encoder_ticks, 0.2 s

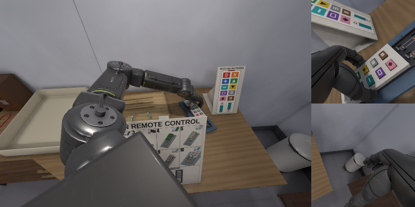R joints 123 49 -98 114 83 -81 66, 505 -161 380, 0 0 -100, 100 0 0, 81, tips 13 -10 103, 18 89 104, 3 89 105, -11 90 102, -24 88 86. L joints 59 61 -82 95 55 -39 31, 554 285 35, -1 -1 -100, -96 27 0, 55, tips 12 -6 105, 20 -73 106, 5 -73 105, -8 -35 48, -18 -34 43. Torso joints 694. Base. Head 53 49. Camera 101 62 600, 39 52 -76, 80 -61 0
3445,2606,931,3345,2989,1129,2797,81,13,-10,103,18,89,104,3,89,105,-11,90,102,-24,88,86,2725,2739,1114,3128,2671,1607,2404,55,12,-6,105,20,-73,106,5,-73,105,-8,-35,48,-18,-34,43,694,0,0,2048,2648,2609

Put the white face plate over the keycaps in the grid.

3445,2606,931,3345,2989,1129,2797,81,13,-10,103,18,89,104,3,89,105,-11,90,102,-24,88,86,2723,2738,1114,3128,2669,1608,2406,56,12,-5,105,20,-74,106,5,-74,105,-8,-34,47,-18,-34,43,694,0,0,2048,2648,2609
